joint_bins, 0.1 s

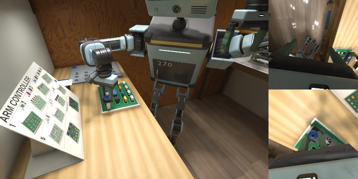R joints 116 53 -80 111 -91 97 -124, 486 -263 900, 0 -1 -100, 3 -100 1, 29. L joints 162 52 -85 114 -49 112 -78, 354 242 1160, 0 0 -100, 52 -86 0, 110. Torso joints 355. Base. Camera 938 73 1293, -78 -32 -54, -38 92 0

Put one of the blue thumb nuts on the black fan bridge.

127 128 130 128 128 129 172 45 128 128 128 128 128 128 128 255 128 128 128 128
